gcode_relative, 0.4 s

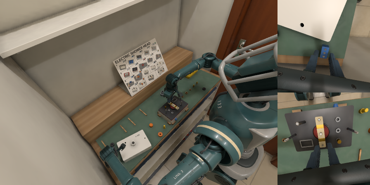R 429 15 132, 0 1 -100, -11 99 1, 20. L 379 564 53, 0 0 -100, -99 16 0, 28. Base. Camera 48 534 936, 56 -38 -74, -66 -74 -13

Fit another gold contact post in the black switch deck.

T1 G91 G1 X-0.3 Y-114.5 Z-18.2 A0.0 B0.5 C-9.2 S20.4
